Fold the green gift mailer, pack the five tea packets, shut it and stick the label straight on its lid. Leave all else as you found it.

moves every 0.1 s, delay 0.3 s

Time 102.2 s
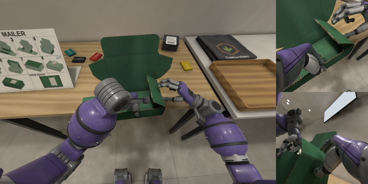C555 R529595321413538531470409527065t516505624i523585626m506585625r490540566e583596230 L500604300523593472499471404000t515461624i523448626m505449625r490457556e440598254 E500555

R494500498504485490500t500507500
R494500498504485489500
R494500498504484489500t500504500
R494500498502486488500t501507500i500497500m500497500r500500499
R493501499499488486500i500496500m500496500r500500497
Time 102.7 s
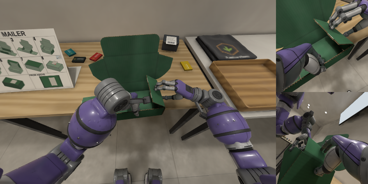C555 R526595320416551519449414508063t515507625i523585626m506585625r490540566e588592239 L500604299523593472499471404000t515461624i523448626m505449625r490457556e440598254 E500555

R493501499497489485500
R493501500496490484500t501507500r500500497
R492502500497492484500t501506500r500500497e507485523
R492502499498493483500t501504500i500501500m500501500
R492502499499495483500t501503500i500502500r500501498
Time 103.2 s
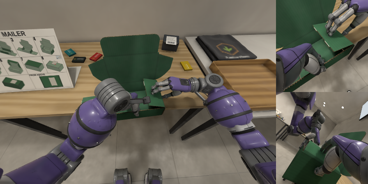C555 R524596318429570501430429494059t514508624i523582626m506581625r490540564e592586252 L500604299523593472499471404000t515461624i523448626m505449625r490457556e440598254 E500555

R492503499500498482500t501502500m500502500
R494503499501500486500t501502500r500500501
R497502499501500493500i500501500
Rt501502500m500501500r500499502
R499501500r500500502
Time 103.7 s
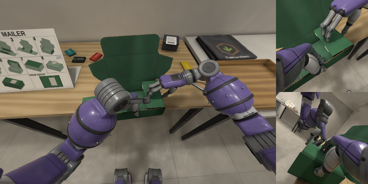C555 R522597318454589495412453489062t514506624i523583626m506583625r490541561e595579261 L500604299523593472499471404000t515461624i523448626m505449625r490457556e440598254 E500555

Rr500500502
R498502500500500496500t501506500i500499500m500498500
R496505500501499488500t501509500i500497500m500497500r500500499
R496507500502499483500t501510500m500496500
R496507501502499482500i500497500
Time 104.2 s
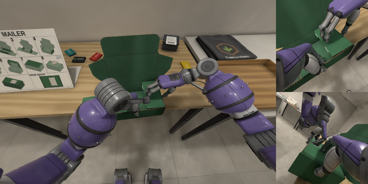C555 R521598318458591495410458489063t514506624i523584626m506583625r490541564e596578263 L500604299523593472499471404000t515461624i523448626m505449625r490457556e440598254 E500555

R497509501502500481500
R498511500502500480500
R500512500502500484500t500508500i500497500m500496500
R503511500501499489500t500508500i500496500m500496500
R505510501501500491500m500496500
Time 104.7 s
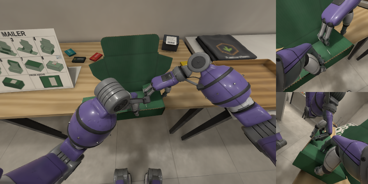C555 R521601319486599498402486487055t515510624i523580626m506580625r490541562e595574269 L500604300523593472499471404000t515461624i523448626m505449625r490457556e440598254 E500555

R505507502501500489500t500507500i500496500m500495500
R506504502501500493500i500495500m500495500
R509502502500500503500t500506500 Lt502466482i496516493
R510501501499500512500t500505499i500496499m500495499
R508498501498500517500t500505499i500495499m500495499
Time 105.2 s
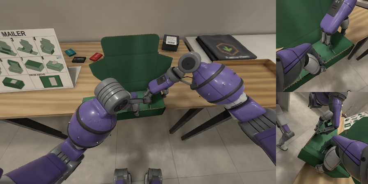C555 R524606319507600501401507487041t515519624i523575626m506575625r490541562e593572273 L500604299523593472499471404000t515461624i523448626m505449625r490457556e440598254 E500555

R505496501497500519500t500504499i500495499m500495499 Li496514494
R505495501497500519500t500505500
R505496501498500518500t500508499i500496500m500497500
R503497501498500514500t500509499m500497500 Li494512495
R501498500499500509500t500510498i499495500m500496500r500500499
